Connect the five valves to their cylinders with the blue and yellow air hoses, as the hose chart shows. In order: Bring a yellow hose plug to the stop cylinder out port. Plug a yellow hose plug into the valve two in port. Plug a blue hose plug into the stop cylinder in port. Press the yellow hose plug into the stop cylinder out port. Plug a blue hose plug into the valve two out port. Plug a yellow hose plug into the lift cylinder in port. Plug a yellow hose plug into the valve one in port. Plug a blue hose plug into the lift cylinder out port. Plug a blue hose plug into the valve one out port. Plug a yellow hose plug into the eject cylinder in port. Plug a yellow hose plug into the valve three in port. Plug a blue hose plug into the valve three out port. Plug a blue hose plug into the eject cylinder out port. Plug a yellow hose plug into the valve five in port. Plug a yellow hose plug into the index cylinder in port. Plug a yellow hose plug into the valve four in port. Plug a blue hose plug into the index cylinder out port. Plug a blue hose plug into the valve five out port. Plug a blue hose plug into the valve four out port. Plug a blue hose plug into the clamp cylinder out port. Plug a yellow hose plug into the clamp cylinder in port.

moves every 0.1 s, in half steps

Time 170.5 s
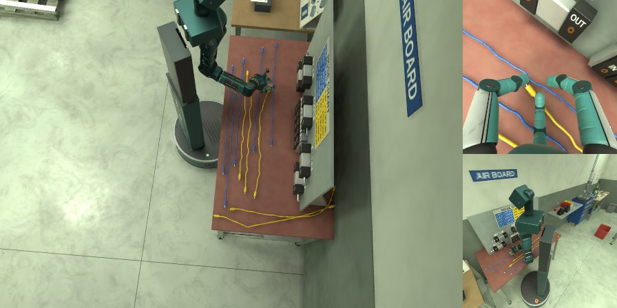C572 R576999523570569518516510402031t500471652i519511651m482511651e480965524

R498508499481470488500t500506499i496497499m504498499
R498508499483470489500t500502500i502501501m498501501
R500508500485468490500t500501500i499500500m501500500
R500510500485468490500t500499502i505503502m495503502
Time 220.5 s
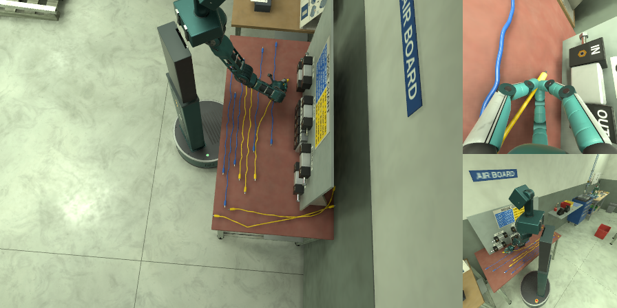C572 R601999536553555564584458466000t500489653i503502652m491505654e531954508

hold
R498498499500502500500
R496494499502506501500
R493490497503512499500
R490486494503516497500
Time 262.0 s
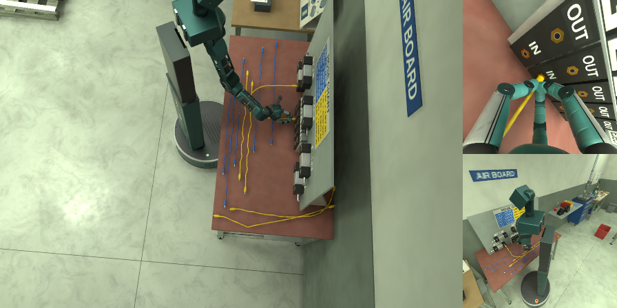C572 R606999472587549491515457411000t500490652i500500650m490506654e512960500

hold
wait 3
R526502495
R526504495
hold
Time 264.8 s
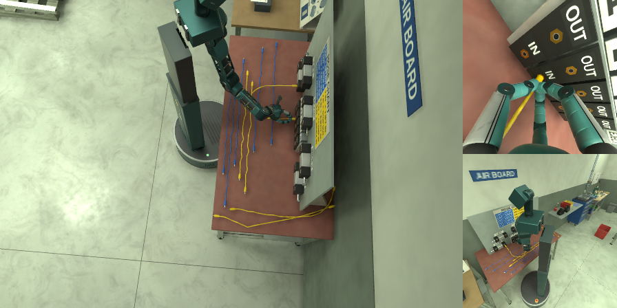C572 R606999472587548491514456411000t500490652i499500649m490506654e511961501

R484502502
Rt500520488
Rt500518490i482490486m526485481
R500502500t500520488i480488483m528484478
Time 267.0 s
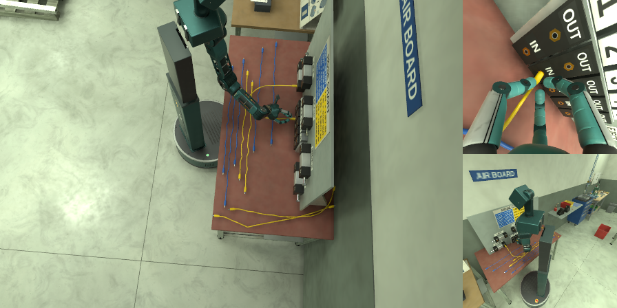C572 R602999472587548491515456411016t500484652i514508653m486508653e507962504

R463460502
R461456506
R463456518499498502500
R467458534500494506500
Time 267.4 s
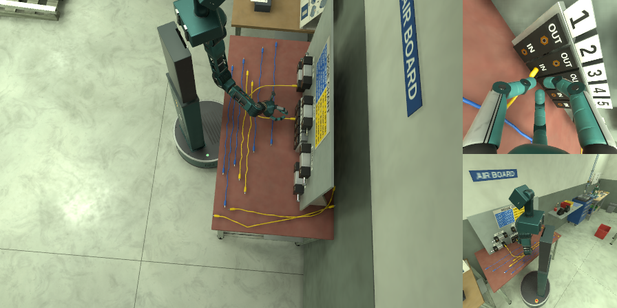C572 R594999474587549491515457411016t500484652i514508653m486508653e499964510

R469460557500490511500
R471460579499486513500
R472464594500482515500
R476468605500478517500
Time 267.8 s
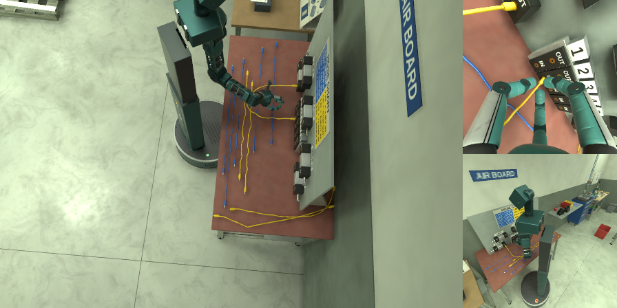C572 R587999489582557499528458413016t500484652i514508653m486508653e493965517

R483474603500478515500
R490482601501478513500
R495492595503478510500
R498498592502476507500
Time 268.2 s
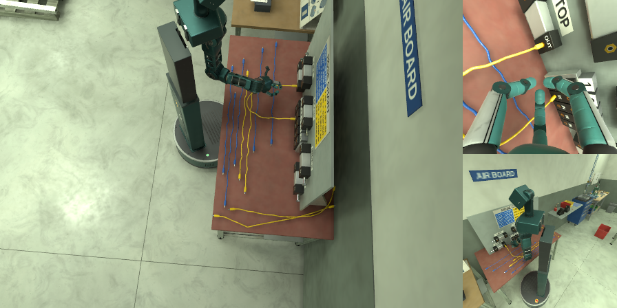C572 R584997511575565511545462419016t500484652i514508653m486508653e490965519

R502500593500472504500
R505500597501470503500
R502500598501470503500
R501500597499468502500
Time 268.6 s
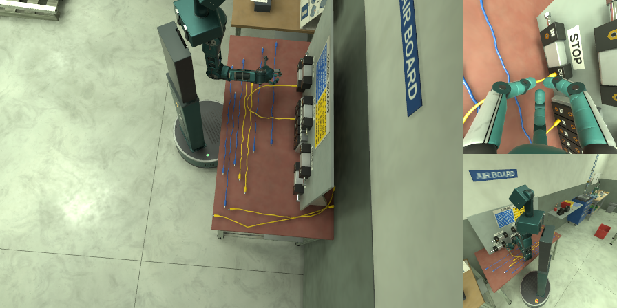C572 R584997532570567525561463430016t500484652i514508653m486508653e491965519

R504500594500466500500
R507500591500466500500
R507502591500466500500
R507502586500466500500
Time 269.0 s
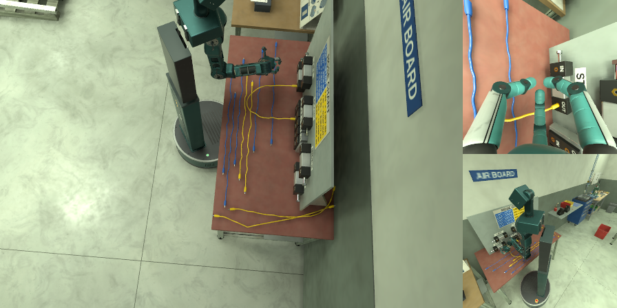C572 R584998552562568540576463447016t500484652i514508653m486508653e497965520

R506500582503466499500
R507498576503466499500
R507498569503468499500
R508500561504470500500
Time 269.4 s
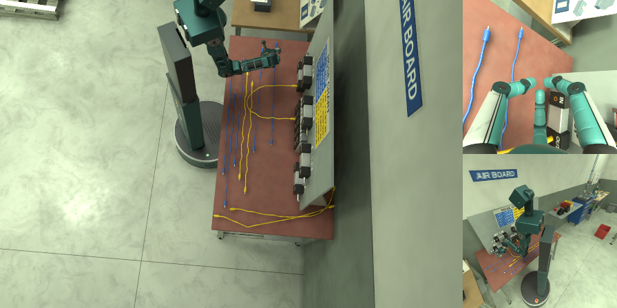C572 R585997569551567555586462466016t500484652i514508653m486508653e507964522

R506502556504470500500
R507502554504468500500
R507502552507468498500
R510504547507468498500
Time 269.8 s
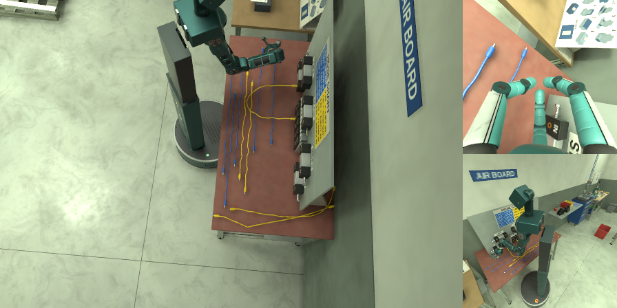C572 R586998581537564567592463485016t500484652i514508653m486508653e516961525

R508506544505468498500
R509506542506468496500
R509508538508468497500
R511508532510468497500
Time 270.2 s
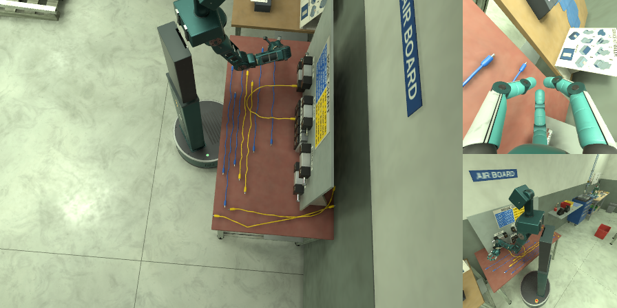C572 R587999590521560577592461505016t500484652i514508653m486508653e527956529

R509506527508470497500
R507504520506474496500
R506502513505482498500
R503500508503490499500
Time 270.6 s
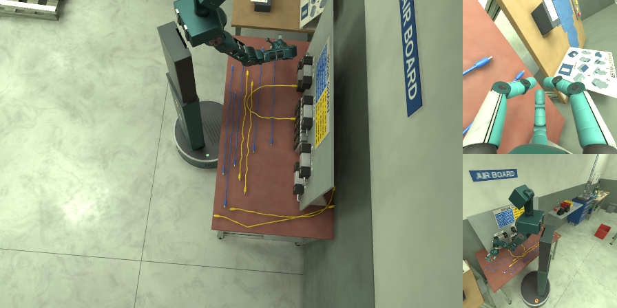C572 R589999595507555583589458519016t500484652i514508653m486508653e537950533

hold
hold
hold
R500502500
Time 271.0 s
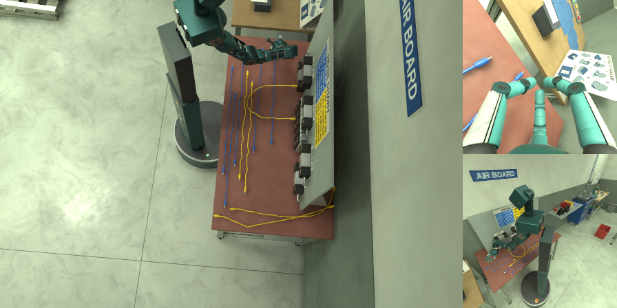C572 R589999595506555584588458521016t500484652i514508653m486508653e538949533

R500512500e500512500
R500528500e500528500
R500544500e500540500
R500554500e502542501
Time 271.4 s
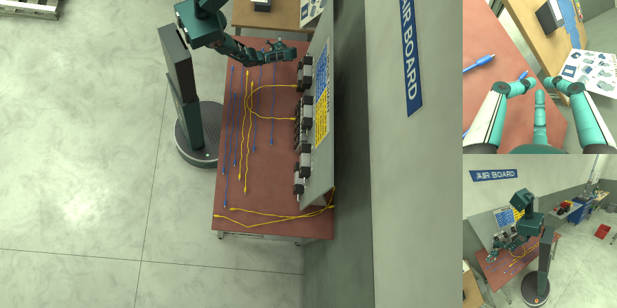C572 R589999595506555584588458521016t500484652i514508653m486508653e538954533

R500550500e502542501
R500544500e502540501
R500538500e500540500
R500538500e500540500
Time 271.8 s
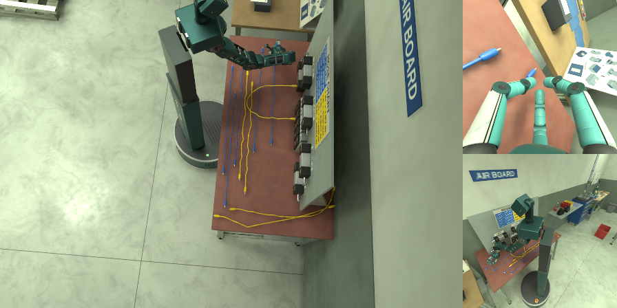C572 R589999595506555584588458521016t500484652i514508653m486508653e539962533

R500538500e500542500
R500532500e498544499
R500516500e498532499
hold
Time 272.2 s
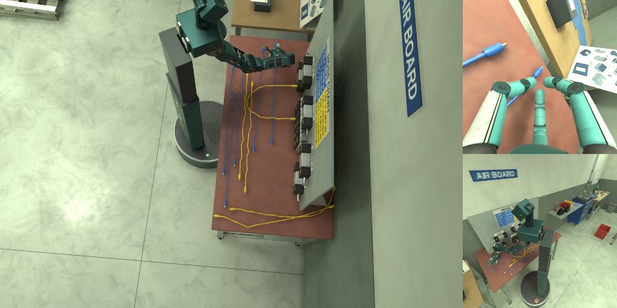C572 R589999595506555584588458521016t500484652i514508653m486508653e538970533

R500500500
hold
hold
R501502503
R500506506
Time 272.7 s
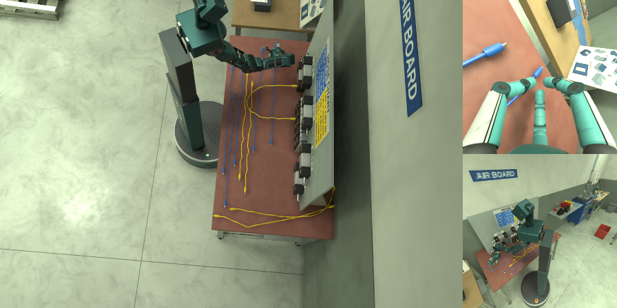C572 R589999595506555584588458521016t500484652i514508653m486508653e538970533

R499512514500502500500
R496516520
R498518523500502500500
R500518522500502500500
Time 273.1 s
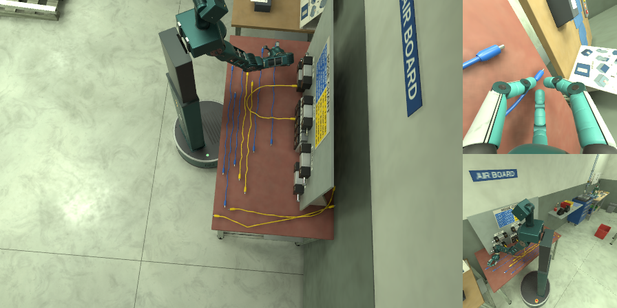C572 R588999599507555583589458520016t500484652i514508653m486508653e539970535

R502516518
R502516512
R499516508
R500512506
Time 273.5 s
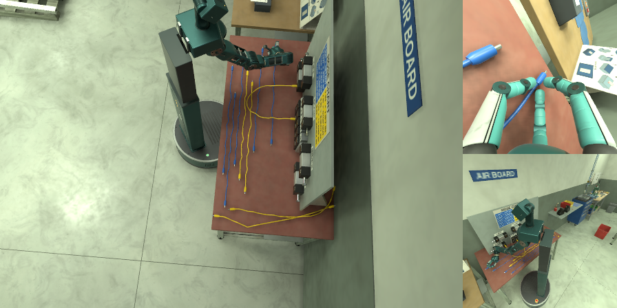C572 R588999602508554583589458519016t500484652i514508653m486508653e541968537

R501506503
R502504501
hold
hold
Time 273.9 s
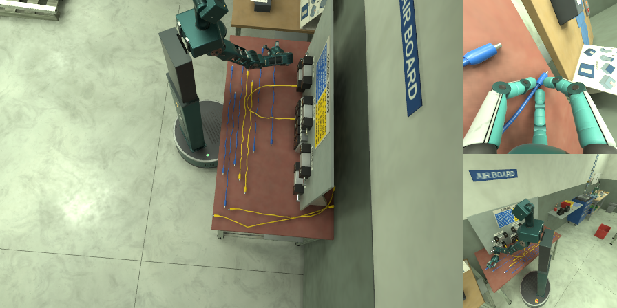C572 R589999602508554584589458519015t500484652i514508653m486508653e542967538

hold
hold
R500502500
hold
R500502500
hold
Rt500499501
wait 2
R503502503
R506502507t500502500i497498500m503499500
R504504506t500505500i495497500m504497500
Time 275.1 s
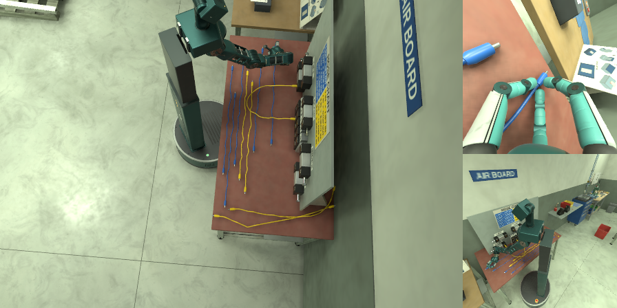C572 R589999603508555583589458519013t500486652i513508653m488507653e543966538

R504504501
R500504500t500504500i495497500m504497500
R500504500t500505500i495497500m505497500
Rt500505500i495497500
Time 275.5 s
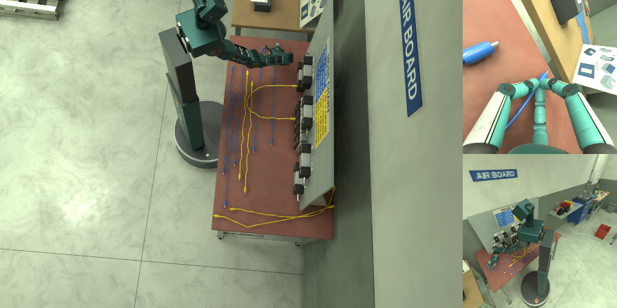C572 R589999603508554584589458519004t500489653i508505653m490506653e543965538

Rt500501499i495497499m504498499
Ri494497500m502499499
Rt500504498i497498498m505497497
Rt500510496i491495494m511494494
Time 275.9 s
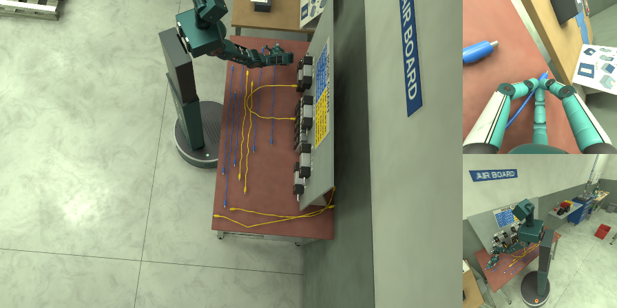C572 R590999603508554584589458519003t500489653i506503654m491505654e544965538

hold
hold
R498504499499500502500
hold
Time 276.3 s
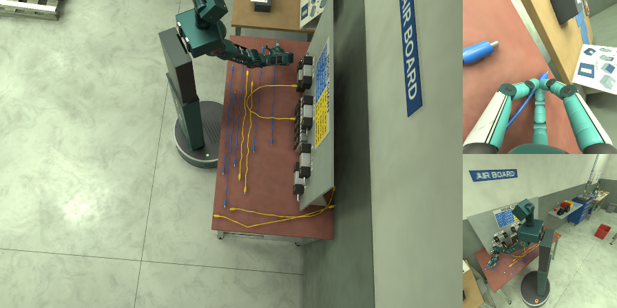C572 R590999603508554584589458519002t500490653i506504653m491505654e544965538

R498500499
R497496501
R497490501
R499488502
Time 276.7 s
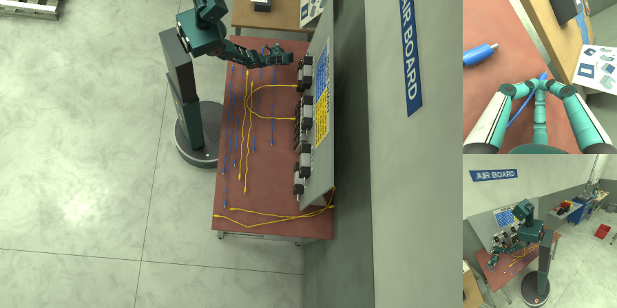C572 R589999603507555583589459519000t500490653i505503652m491505654e543966538

hold
hold
hold
hold
R501494498500504500500
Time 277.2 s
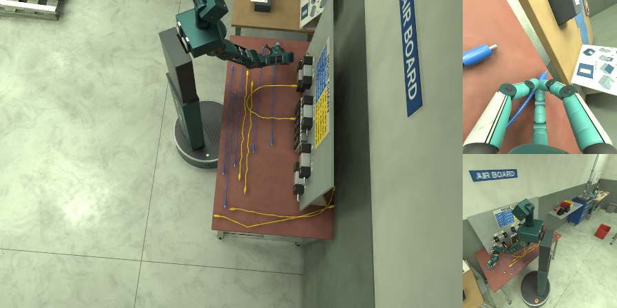C572 R589999603507555583589459519000t500490653i505503652m491505654e542966538

R500490496498508499500
R498482493496516500500
R497472492496522500500
R495466490495528502500
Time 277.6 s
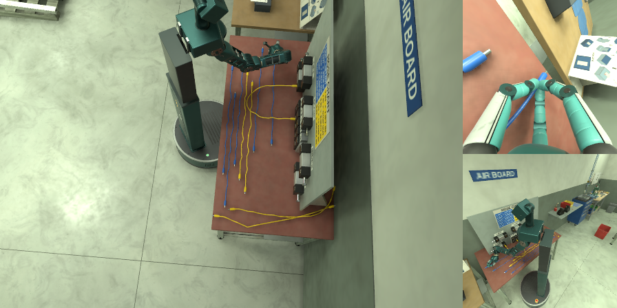C572 R589999602518557580591459509000t500490653i505503652m491505654e535972536

R495464490495532502500
R496466488497532501500
R497468486498532499500
R500470485500532500500
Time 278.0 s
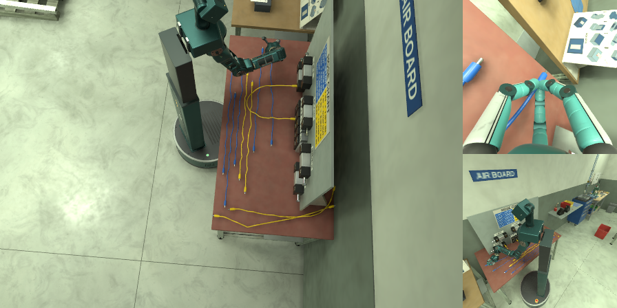C572 R589999599536560572591460488000t500490653i505503652m491505654e524979532

R504470484500532500500
R508470484503534499500
R510472485503534499500
R511476483503534499500
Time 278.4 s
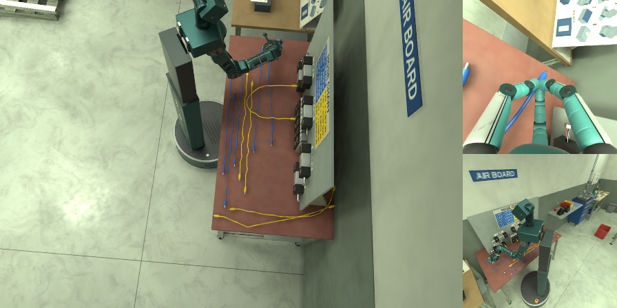C572 R592999595552559562585460466000t500490653i505503652m491505654e516982530

R512478481503534497500
R511482478503534497500
R511486478503532497500
R511490478501532496500
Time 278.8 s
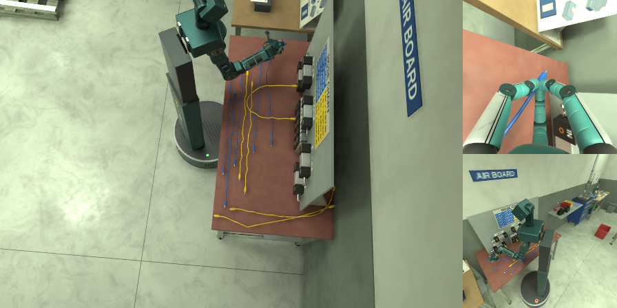C572 R594999590567557548574459446000t500490653i504503652m491505654e510984528

R511494478501534496500
R507498472501536498500
R505498465501536496500
R505500461501536496500
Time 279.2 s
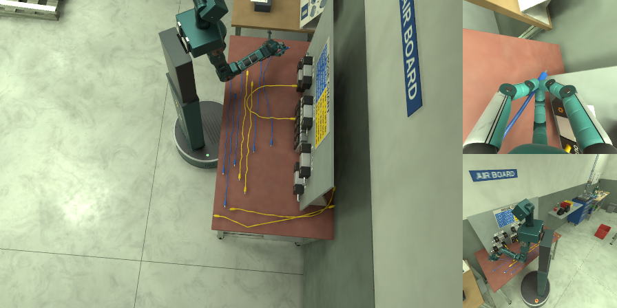C572 R596999583578555530556459428000t500490653i504503652m491505654e504985527

R504502457501536496500
R503502454501534496500
R502502451500532496500
R503502448500528496500
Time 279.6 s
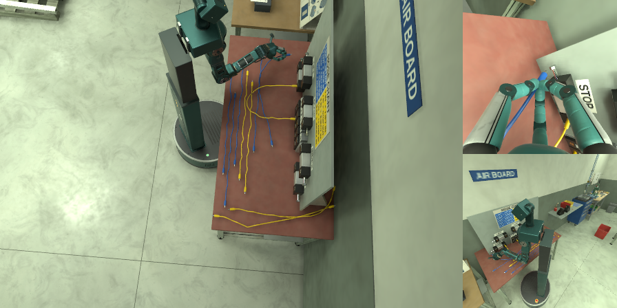C572 R597999573584553510536458417000t500490653i504503652m491505654e499986524

R504502446500524494500
R504508439500522496500
R505514438500518496500
R507516449500512496500
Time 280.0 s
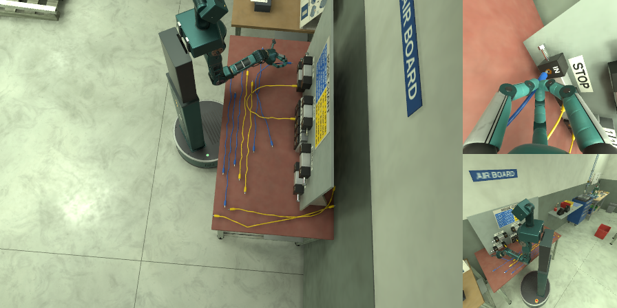C572 R599999560587550498523457413000t500490653i504503652m491505654e493987521

R511518466499508497500
R513518484
R513518494
R511512500
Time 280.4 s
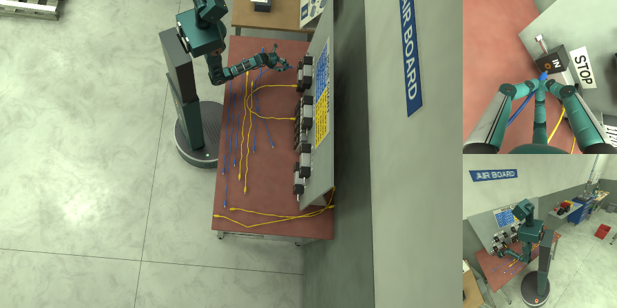C572 R601999556587549496520457412000t500490653i504503652m491505654e493987521

R507508498
R504502500
hold
R500500500
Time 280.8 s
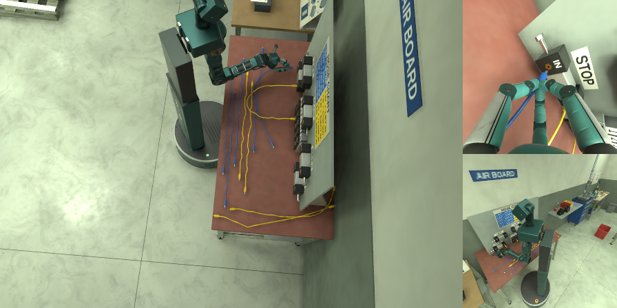C572 R602999556587549496520457412000t500490653i504503652m491505654e494987521

hold
R500500500
R506500500
R513502499
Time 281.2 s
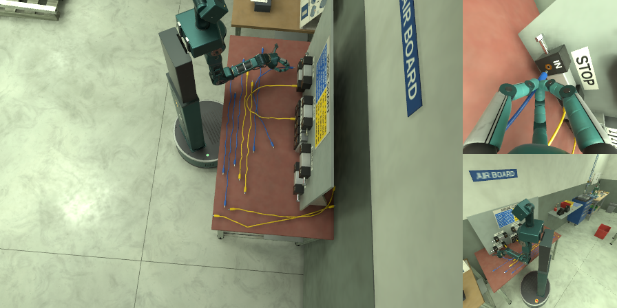C572 R603999556587549496520457412000t500490653i504503652m491505654e494987522

R518504498
R518504498
R513502501
R508500501
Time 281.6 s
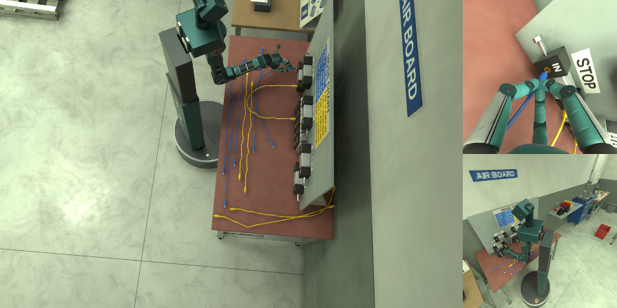C572 R606999556587549496520457412000t500490653i504503652m491505654e497987522

R506500500
R506500500
R506500500
R507500498
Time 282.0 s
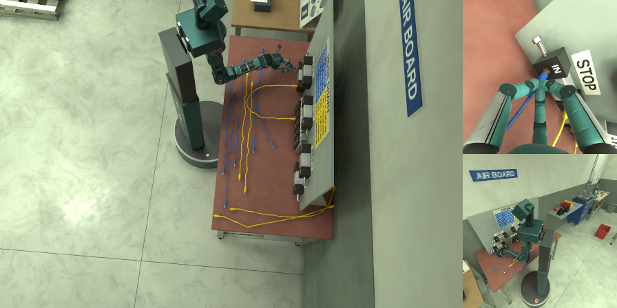C572 R607999556587549496520457412000t500490653i504503652m491505654e498986523

R509500499
R511502500
R512500498
R512500498
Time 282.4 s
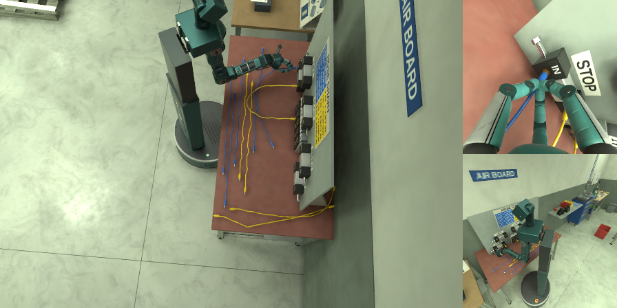C572 R608999556587549496520457412000t500490653i504502652m491505654e499986523

R512500498
hold
hold
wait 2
R512502498
